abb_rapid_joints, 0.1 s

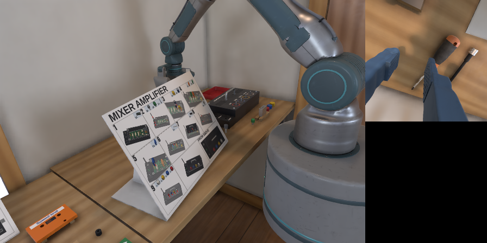R joints 7 40 94 1 46 -16, 617 -68 891, 0 2 -100, -14 99 2, 47. Torso joints 160. Base. Camera -46 691 1282, 58 -69 -43, -78 -62 -7
MoveAbsJ [7.0,39.9,93.9,1.2,46.4,-15.6], vmax, fine, tool0;
g_MoveTo 46.6;
Set_torso [159.8];
Set_base [0.0,0.0,0.0];

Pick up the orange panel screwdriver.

MoveAbsJ [2.7,39.1,97.2,0.2,43.6,1.9], vmax, fine, tool0;
